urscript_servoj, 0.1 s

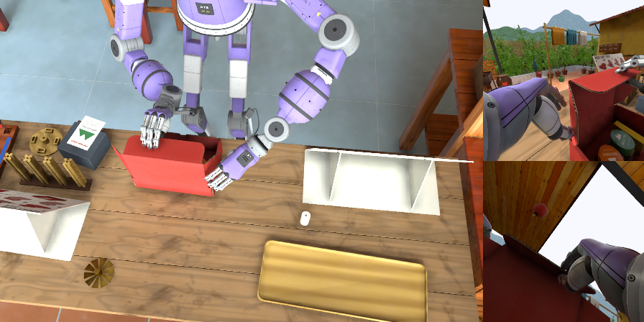R joints 34 17 -43 103 -99 -47 104, 553 -50 1009, 98 -1 -18, 18 0 98, 0, tips 16 44 121, 20 57 124, 5 58 127, -12 57 121. L joints 116 50 -123 89 19 11 105, 584 120 950, 3 -61 -79, -90 32 -28, 45, tips 14 -16 125, 21 -76 125, 4 -76 125, -13 -77 122. Torso joints 454. Base. Camera 1187 304 2142, -48 -8 -88, -14 99 -2
servoj([0.5886, 0.2919, -0.7561, 1.7988, -1.7308, -0.8200, 1.8107]) # right
rq_move(255) # right
set_thumb([0.016, 0.044, 0.121]) # right
set_index([0.020, 0.057, 0.124]) # right
set_middle([0.005, 0.058, 0.127]) # right
set_ring([-0.012, 0.057, 0.121]) # right
servoj([2.0182, 0.8653, -2.1443, 1.5564, 0.3318, 0.1877, 1.8373]) # left
rq_move(136) # left
set_thumb([0.014, -0.016, 0.125]) # left
set_index([0.021, -0.076, 0.125]) # left
set_middle([0.004, -0.076, 0.125]) # left
set_ring([-0.013, -0.077, 0.122]) # left
set_torso([0.454])
set_base([0.000, 0.000, 0.0000])

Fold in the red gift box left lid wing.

servoj([0.5518, 0.2539, -0.6801, 1.9115, -1.4884, -0.7245, 1.5381]) # right
set_thumb([0.019, 0.065, 0.109]) # right
set_index([0.020, 0.043, 0.118]) # right
set_middle([0.005, 0.043, 0.120]) # right
set_ring([-0.012, 0.055, 0.120]) # right
servoj([2.0050, 0.8718, -2.1156, 1.6173, 0.3664, 0.0756, 1.8535]) # left
rq_move(138) # left
set_thumb([0.019, -0.017, 0.125]) # left
set_index([0.021, -0.075, 0.125]) # left
set_base([0.000, 0.000, -0.0001])
